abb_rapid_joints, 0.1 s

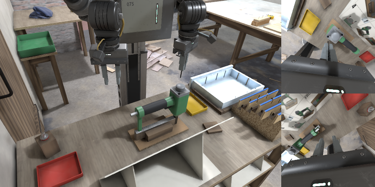R joints 128 24 -125 93 -71 34 -12, 558 -247 327, 0 0 -100, -25 -97 0, 28. L joints 126 3 -119 96 -59 34 -143, 508 45 301, 0 0 -100, 56 -83 0, 3. Torso joints 755. Base. Camera 1093 -322 687, -75 25 -61, 31 95 1
T_ROB_R: MoveAbsJ [128.2,24.4,-125.2,92.6,-71.0,33.6,-12.2], vmax, fine, tool0;
T_ROB_R: g_MoveTo 28.1;
T_ROB_L: MoveAbsJ [126.5,2.9,-118.8,95.8,-59.5,33.7,-143.2], vmax, fine, tool0;
T_ROB_L: g_MoveTo 3.5;
Set_torso [755.4];
Set_base [0.0,0.0,0.0];

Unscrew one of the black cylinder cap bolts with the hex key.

T_ROB_L: MoveAbsJ [126.2,3.0,-119.0,95.9,-59.4,33.5,-143.2], vmax, fine, tool0;
T_ROB_L: g_MoveTo 0.0;
